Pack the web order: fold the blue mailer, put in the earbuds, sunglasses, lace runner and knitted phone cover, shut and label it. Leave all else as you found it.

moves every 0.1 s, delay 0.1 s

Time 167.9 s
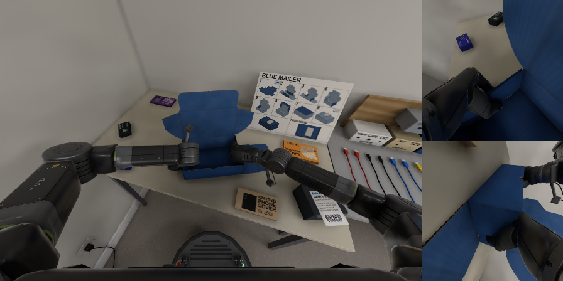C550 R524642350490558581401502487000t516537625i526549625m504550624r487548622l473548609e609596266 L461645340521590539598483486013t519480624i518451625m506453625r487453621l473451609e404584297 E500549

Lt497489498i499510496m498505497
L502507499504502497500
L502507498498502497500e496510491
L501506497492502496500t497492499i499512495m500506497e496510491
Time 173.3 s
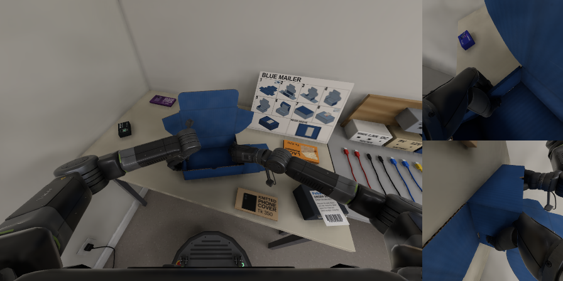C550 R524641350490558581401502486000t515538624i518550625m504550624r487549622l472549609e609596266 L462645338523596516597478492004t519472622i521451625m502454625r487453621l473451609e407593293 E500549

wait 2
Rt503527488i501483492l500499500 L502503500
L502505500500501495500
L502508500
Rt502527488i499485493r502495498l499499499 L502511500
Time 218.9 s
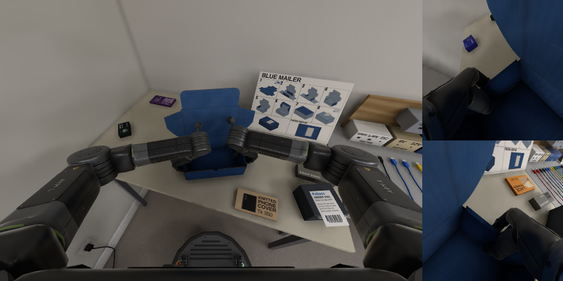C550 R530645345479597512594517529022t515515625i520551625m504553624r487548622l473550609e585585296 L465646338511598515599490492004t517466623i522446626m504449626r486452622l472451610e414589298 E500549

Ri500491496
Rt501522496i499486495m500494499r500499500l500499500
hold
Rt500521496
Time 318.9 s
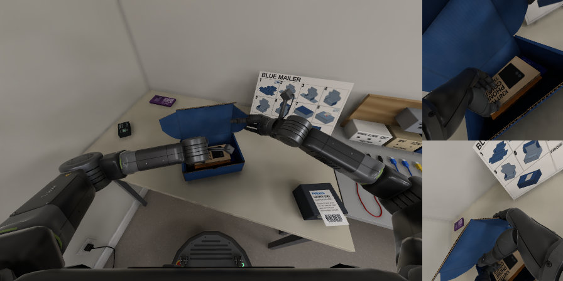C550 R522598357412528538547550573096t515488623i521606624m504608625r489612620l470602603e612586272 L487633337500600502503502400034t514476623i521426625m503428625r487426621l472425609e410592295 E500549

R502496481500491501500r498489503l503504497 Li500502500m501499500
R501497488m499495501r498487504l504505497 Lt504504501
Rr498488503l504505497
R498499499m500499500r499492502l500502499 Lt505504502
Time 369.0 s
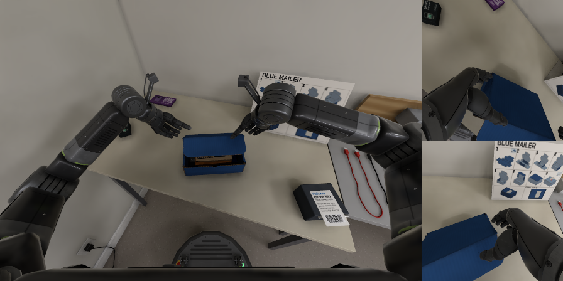C550 R521597340455589505558525577077t515500625i521592626m504593625r488594622l473591608e603563293 L467603351581558495544432441096t515512623i521394624m504394625r488393621l472396602e391591283 E500549

R477487501506473481500t500501500i500499500m500498500r500499500 L519500534493529493500
R475489500507476484500t500505500i500497500r500499500 L523501529494526494500
R476492499507481487500t500517499i500491500m500494500 L522502523495521496500
R476493498508483489500t500499499i500501500m500499500e479487512 L521502520495518497500
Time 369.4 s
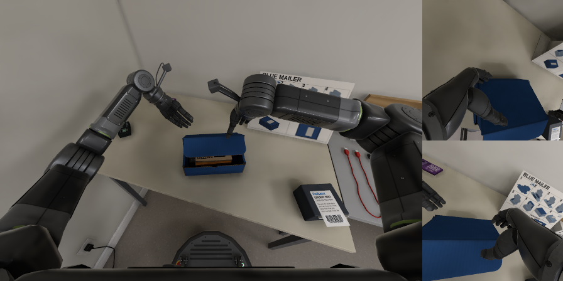C550 R513593341479598501531506595070t515505625i521589626m504592625r488592622l472593608e593557300 L474603363577547458512423437096t515512623i521394624m504394625r488393621l472396602e406585296 E500549

R473493498509482489500 L519505515496515498500
R466492499511478486500 L515516504498508499500
R465498496511477486500 L512525495
R478513490507486492500 L509530492
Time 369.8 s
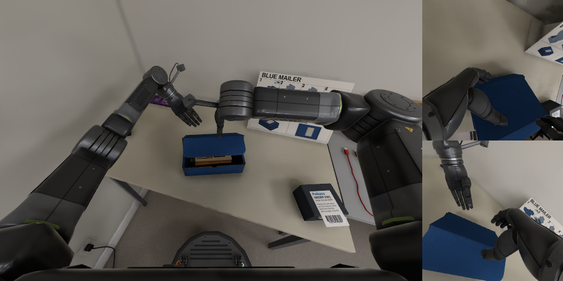C550 R500590341496599511502489599072t515504624i521590626m504591625r488591622l472593608e582552305 L481608367570542442499420440096t515512623i521394624m504394625r488393621l472396602e421577305 E500549

R493527485503495498500 L510529492
R501531484502500501500e501517499 L511530492
R503529487503500501500 L510525493
R502528491504500501500 L506514495
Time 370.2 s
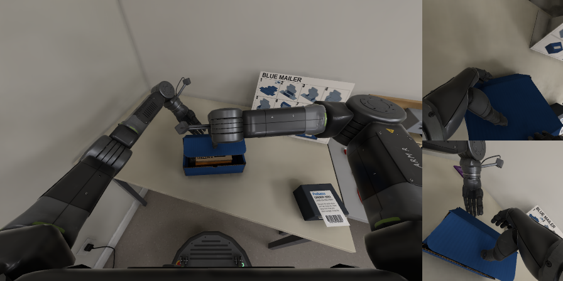C550 R498601336499599516494484599073t515503624i521590626m504591625r488591622l472593608e579555307 L485620364570543443500420440096t515512623i521394624m504394625r488393621l472396602e423584303 E500549

R500527495505500500500
R500525500505500500500
R500520505505500500500t499501501
R500515509506500501500e499508499
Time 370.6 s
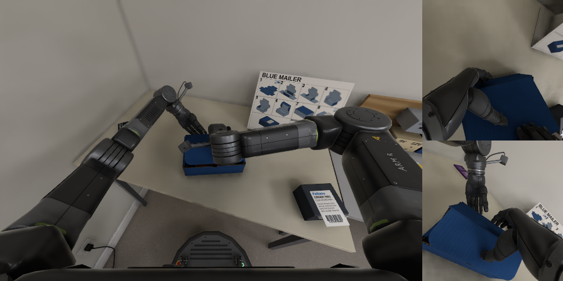C550 R498611335499598522493478597075t515501624i521590626m504591625r488591622l472593608e579562306 L486623364570543443500420440096t515512623i521394624m504394625r488393621l472396602e424586302 E500549

R500510510505500501500t499503501
R500505506503500500500t499505501
hold
Rt500506500
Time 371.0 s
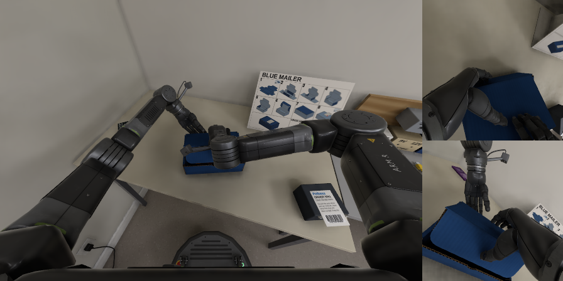C550 R497615339498596527493473596076t514500625i521590626m504591625r488591622l472593608e579564306 L486622364570543443500420440096t515512623i521394624m504394625r488392621l472396602e424586302 E500549

Rt500506500 Lr500501501
Rt500507500
Rt501506500 Lr499502501
Lr499503501
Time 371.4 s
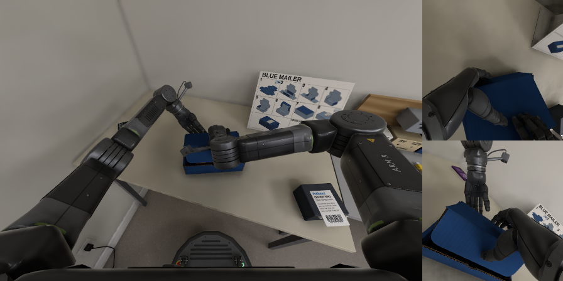C550 R498615339498596527493473596074t514501624i521590626m504591625r488591622l472593608e579565306 L486622364570543443500420440096t515512623i521394624m504394625r488392621l472396602e424586302 E500549

Rt501506500
hold
Lr499503500
Lr499504500
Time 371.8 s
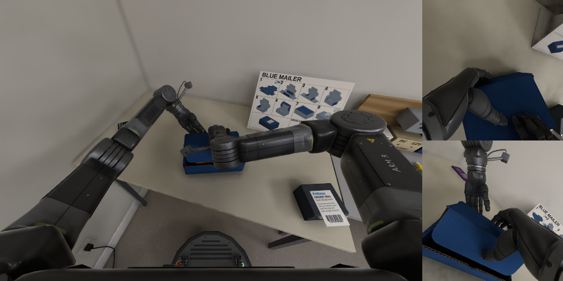C550 R498615339498596527493473596073t515503624i521590626m504591625r488591622l472593608e579565306 L486622364570543443500420440096t515512623i521394624m504394625r488392622l472396602e424586302 E500549

hold
Rt501505501
hold
Lr500504502
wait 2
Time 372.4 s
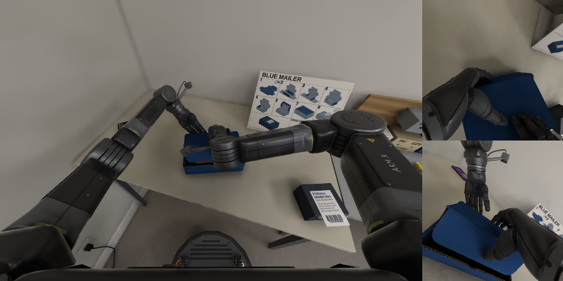C550 R498615338498596527493473596073t515503624i521590626m504591625r488591622l472593608e579565306 L486622364570543443500420440096t515512623i521394624m504394625r488392621l472396602e424586302 E500549

Rt502505501
hold
hold
hold
hold
Rt501504500 Lr499505501
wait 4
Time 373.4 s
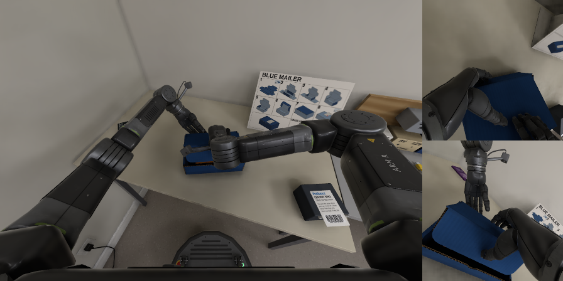C550 R498615338498596527493473596072t515503625i521590626m504591625r488591622l472593608e579564306 L486622364570543443500420440096t515512623i521394624m504394625r487393621l472396602e424586302 E500549

R499504502t501504500
R499509504500499500500 Lr499505502
R500515502t502504500
R500518499
R500513499
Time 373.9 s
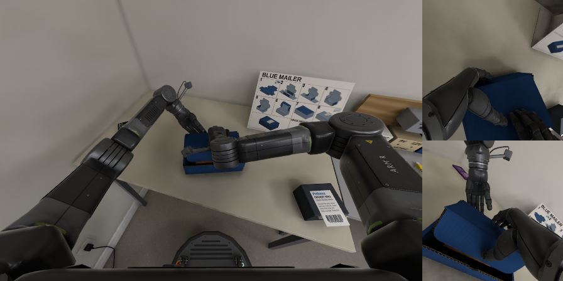C550 R497618339498596527492473596073t515502624i521590626m504591625r488591622l472593608e579566305 L486622364570543443500420440096t515512623i521394624m504394625r487393622l472396602e424586302 E500549

hold
R500500500t501506500
hold
hold
Rt501506501
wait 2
Rt501507501
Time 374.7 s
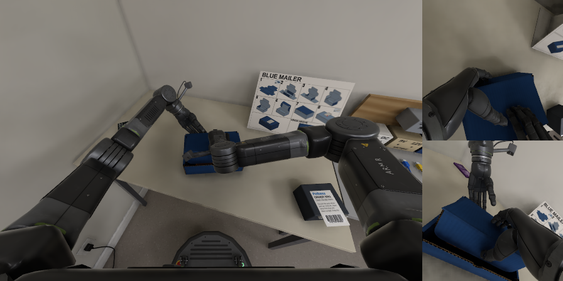C550 R498622339498596527492473596074t515502624i521590626m504591625r488591622l472593608e579569305 L486622364570543443500420439096t515512623i521394624m504394625r487393622l472396602e424586302 E500549

Lr500505501
hold
hold
hold
hold
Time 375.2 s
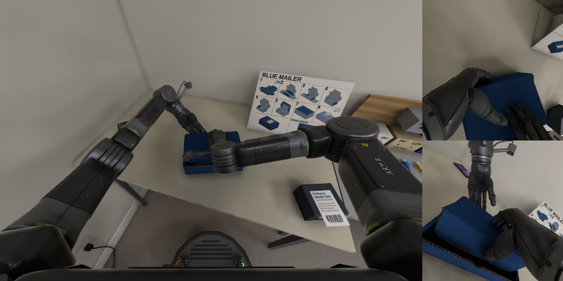C550 R498622339498596527492473596073t515503625i521590626m504591625r488591622l472593608e579569305 L486622364570543443500420440096t515512623i521394624m504394625r488393621l472396602e424586302 E500549

Lr499505501
hold
Rt500506500
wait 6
Lr499505502
hold
hold
hold
hold
R499500498494500500500
R499501496486501499500e498492502
R498502495481501499500m500499500e497490503
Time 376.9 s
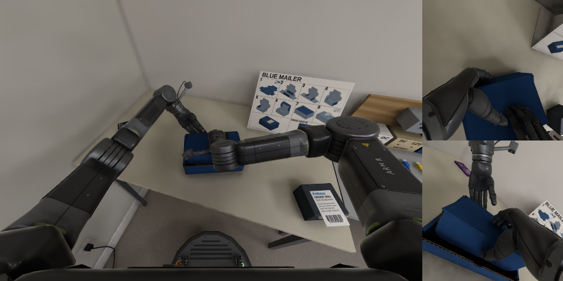C550 R497622339498598522493478597073t515503624i521591625m504592625r488591622l472593608e579569305 L486622364570543443500420439096t515512623i521394624m504394625r487393622l472396602e424586302 E500549

R498503496480500499500 Lr500506501
R499504497480500499500t501505501m500496500 Lr500506501
R499503499481500499500m500495501
R499505499486499499500t500502501m500494501
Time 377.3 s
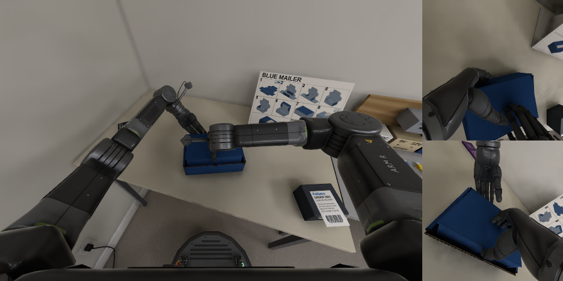C550 R497624337501600495494505600071t515506625i521591626m504594625r488591622l472593608e578566306 L486623364570543443500420440096t515512623i521394624m504394625r487396622l472396602e424586302 E500549

R500506499492499500500t500498500 Lr500502501
R500506498496500500500t499496499m501496500 Lr500500501
Rt500496499 Lr500499500
hold
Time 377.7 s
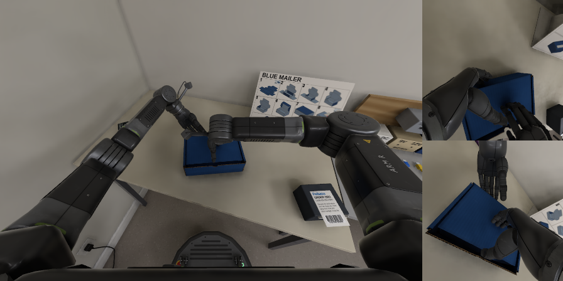C550 R497625337501599485493515599070t515505625i521591625m504589625r488591622l472593608e577566306 L486623364570543443500420440096t515512623i521394624m504394625r487396623l472396602e424586302 E500549

Rm500502500 Lr500499499
Rt500499500 Lr500498499
Rm500503500
Lr500498500
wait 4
Rm499502500
Ri501499500
hold
hold
Ri501498500
hold
hold
Ri500499500
Rm500502501
Ri499500500
hold
hold
Ri500501500
Rm501502501
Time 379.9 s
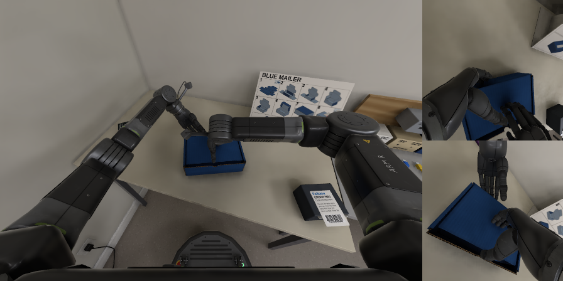C550 R497625337501599485493515599073t515503624i521591625m504591625r488591622l472593608e576566306 L486623364570543443500420440096t515512623i521394624m504394625r487393622l472396602e424586302 E500549

hold
hold
hold
hold
hold
Rm500502500
hold
hold
hold
hold
hold
Rm500502501
hold
hold
hold
hold
hold
hold
hold
Rm500503500
hold
hold
hold
hold
hold
hold
Rm500502501
hold
hold
hold
hold
hold
hold
hold
Rm501503501
hold
hold
hold
hold
hold
hold
Rm500503500
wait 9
Rm500503501
hold
Ri500499501
hold
Ri500499500
Ri500500499
hold
Ri500501500
hold
R501495499 L498493501
R501482499 L494482505
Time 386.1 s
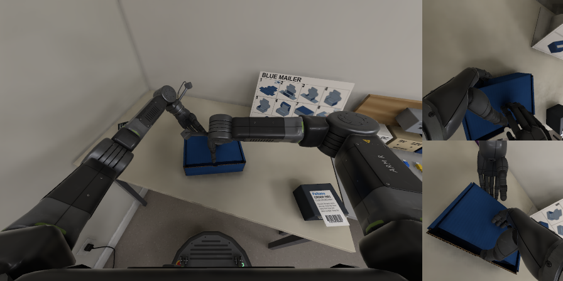C550 R497625337501599485493515599073t515503624i521591625m504591625r488591622l472593608e576566307 L486623364570543443500420440096t515512623i521394624m504394625r487393622l472396602e424586302 E500549

R504471499m500501500e505483501 L491472508
R512469498m500498499e511480499 L490468508
R521476497 L486472506504506503500
R530484497 L477482501512516509500
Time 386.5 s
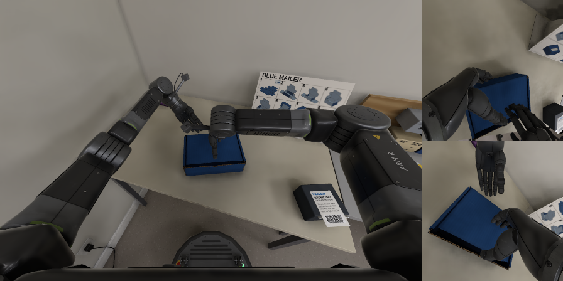C550 R499616336501599484493516599074t515503624i521591625m504593626r488591622l472593608e579560306 L483614366570543443500420440096t515512623i521394624m504394625r487393622l472396602e423581304 E500549

R534490497m500499500 L470489496519524513500
R536492497 L466493493522528514500e476488497
R535492497 L465493492523528513500
R535492498 L464493492524528512500
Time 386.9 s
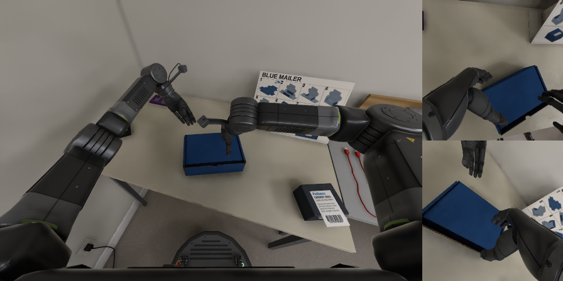C550 R512612335501599484493516599073t515503624i521591625m504591625r488591622l472593608e591558301 L471609366544565439491435425096t515512623i521394624m504394625r487393622l472396602e417575305 E500549

R535493497 L464493492525528510500
R536493497 L463494491526528508500
R529494497e522492482 L463494490526528505500
R515496498e510494491 L463494489526528501500
